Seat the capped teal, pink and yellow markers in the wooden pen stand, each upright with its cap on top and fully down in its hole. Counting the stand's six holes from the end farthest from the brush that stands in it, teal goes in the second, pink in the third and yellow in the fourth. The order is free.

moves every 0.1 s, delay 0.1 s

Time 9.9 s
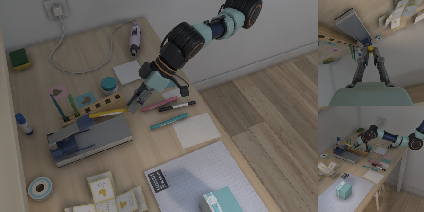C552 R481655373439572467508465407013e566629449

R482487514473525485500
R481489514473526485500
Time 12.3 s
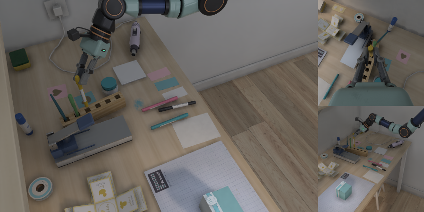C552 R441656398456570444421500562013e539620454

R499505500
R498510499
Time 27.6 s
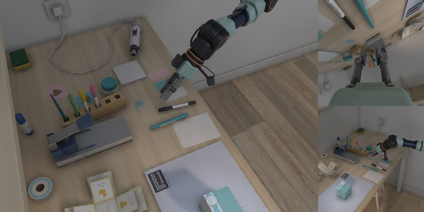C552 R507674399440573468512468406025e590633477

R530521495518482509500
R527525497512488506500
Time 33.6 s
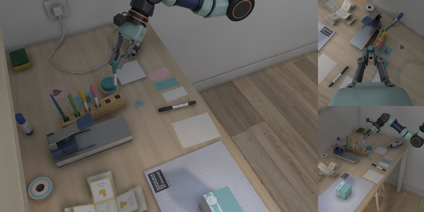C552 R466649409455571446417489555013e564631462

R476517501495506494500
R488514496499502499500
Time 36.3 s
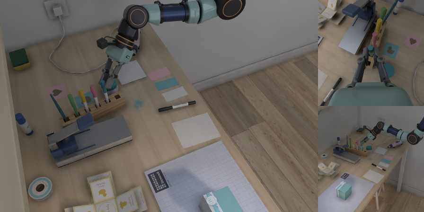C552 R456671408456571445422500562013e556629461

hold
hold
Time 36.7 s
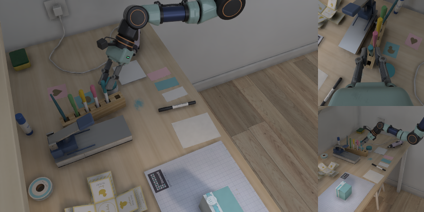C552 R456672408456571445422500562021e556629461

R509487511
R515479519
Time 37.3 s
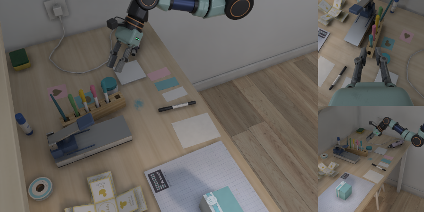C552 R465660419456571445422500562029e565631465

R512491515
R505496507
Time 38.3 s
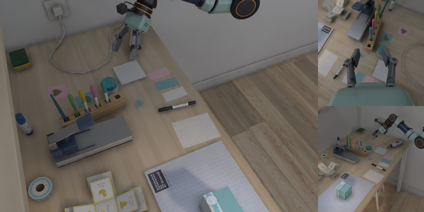C552 R471655427456571445422500562060e570632467

hold
hold
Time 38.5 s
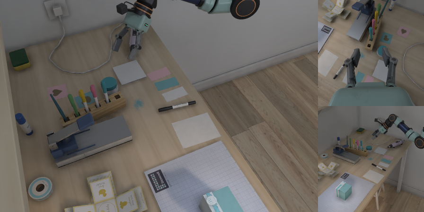C552 R471655427456571445422500562060e570632467

done
